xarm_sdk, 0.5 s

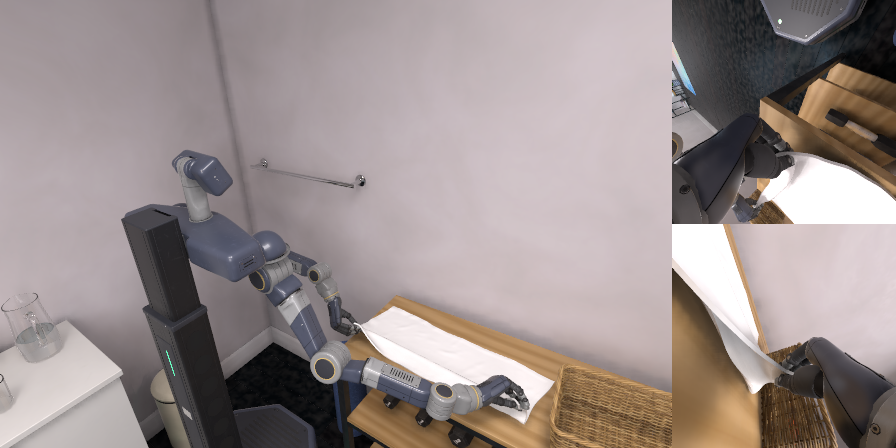R 322 -844 60, 31 -73 -61, 89 1 45, 0, tips 17 45 125, 24 58 127, 4 51 125, -12 47 122, -28 49 109. L 351 -292 49, 46 -70 -54, 79 6 60, 0, tips 17 -41 125, 22 -52 126, 3 -49 124, -12 -47 122, -28 -49 110. Camera -544 -1021 999, 68 60 -42, 63 -78 -8
right.set_servo_cartesian([321.7, -844.4, 60.3, 143.7, 41.0, 64.7])
right.set_gripper_position(0)
right.move_thumb(16.7, 45.5, 125.0)
right.move_index(24.0, 57.6, 127.5)
right.move_middle(4.3, 51.1, 125.4)
right.move_ring(-12.4, 46.6, 122.0)
right.move_little(-27.5, 49.1, 109.3)
left.set_servo_cartesian([351.3, -292.5, 48.8, 131.8, 35.8, 60.8])
left.set_gripper_position(0)
left.move_thumb(16.5, -40.5, 124.9)
left.move_index(21.6, -52.3, 126.2)
left.move_middle(3.3, -48.7, 124.5)
left.move_ring(-12.2, -47.0, 121.9)
left.move_little(-27.7, -48.8, 109.7)

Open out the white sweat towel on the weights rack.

right.set_servo_cartesian([294.5, -844.9, 33.8, 140.8, 38.7, 62.8])
right.move_thumb(19.2, 78.9, 108.4)
right.move_index(19.4, 33.8, 117.8)
right.move_middle(4.8, 42.6, 120.7)
right.move_ring(-12.4, 47.0, 122.0)
right.move_little(-27.6, 49.8, 109.3)
left.set_servo_cartesian([330.4, -291.0, 33.6, 130.5, 33.3, 58.0])
left.move_thumb(19.4, -73.5, 108.4)
left.move_index(18.9, -30.7, 116.9)
left.move_middle(4.6, -41.3, 120.2)
left.move_little(-27.5, -49.7, 109.6)
